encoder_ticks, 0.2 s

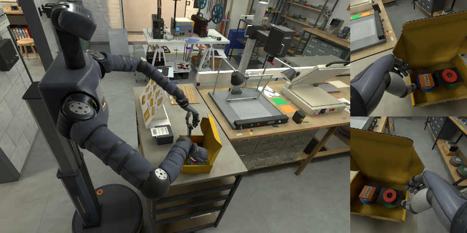R joints 67 43 -97 99 34 -47 109, 576 -122 1032, 3 47 -88, 94 -31 -13, 28, tips 15 26 124, 21 68 126, 4 69 125, -12 69 122, -27 71 110. L joints 67 39 -93 83 59 -34 69, 614 116 1031, -10 -46 -88, -99 -2 13, 28, tips 15 -25 124, 21 -68 125, 4 -68 125, -13 -68 121, -28 -71 109. Torso joints 919. Base. Camera 261 -765 1860, 20 75 -63, 98 -20 8
2816,2537,945,3169,2434,1517,3283,28,15,26,124,21,68,126,4,69,125,-12,69,122,-27,71,110,2814,2493,993,2997,2724,1656,2829,28,15,-25,124,21,-68,125,4,-68,125,-13,-68,121,-28,-71,109,919,0,0,2048

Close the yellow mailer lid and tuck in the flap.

2828,2556,930,3164,2446,1556,3260,31,15,24,124,21,70,126,4,71,125,-12,70,122,-28,73,110,2818,2500,992,2993,2743,1659,2810,29,15,-24,124,21,-68,125,4,-69,125,-13,-69,121,-28,-72,109,919,0,0,2048
